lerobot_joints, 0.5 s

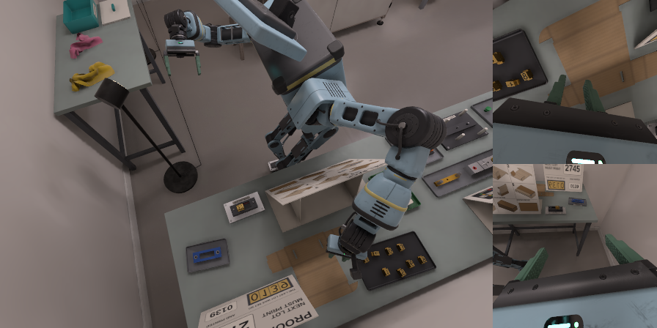R joints 86 40 -29 111 -77 79 -39, 481 -114 321, 14 86 -49, 95 2 31, 110. L joints 49 134 -78 106 -57 36 22, 153 713 92, 8 16 -98, 84 -54 -2, 34. Torso joints 432. Base. Camera 416 710 988, -7 -45 -89, -95 30 -8
{"right_j1.pos": 86.2, "right_j2.pos": 39.9, "right_j3.pos": -29.0, "right_j4.pos": 110.6, "right_j5.pos": -76.8, "right_j6.pos": 78.8, "right_j7.pos": -38.5, "right_grip.pos": 100, "left_j1.pos": 49.1, "left_j2.pos": 133.8, "left_j3.pos": -78.2, "left_j4.pos": 105.6, "left_j5.pos": -57.1, "left_j6.pos": 36.3, "left_j7.pos": 22.4, "left_grip.pos": 31, "t1.pos": 432.3, "forward.pos": 0.0, "left.pos": 0.0, "turn_left.pos": 0.0}

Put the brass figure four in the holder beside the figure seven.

{"right_j1.pos": 86.3, "right_j2.pos": 39.9, "right_j3.pos": -29.0, "right_j4.pos": 110.7, "right_j5.pos": -76.9, "right_j6.pos": 78.8, "right_j7.pos": -38.5, "right_grip.pos": 100, "left_j1.pos": 56.3, "left_j2.pos": 143.3, "left_j3.pos": -97.1, "left_j4.pos": 109.1, "left_j5.pos": -54.6, "left_j6.pos": 27.6, "left_j7.pos": 19.3, "left_grip.pos": 31, "t1.pos": 432.3, "forward.pos": 0.2, "left.pos": -0.1, "turn_left.pos": 0.0}
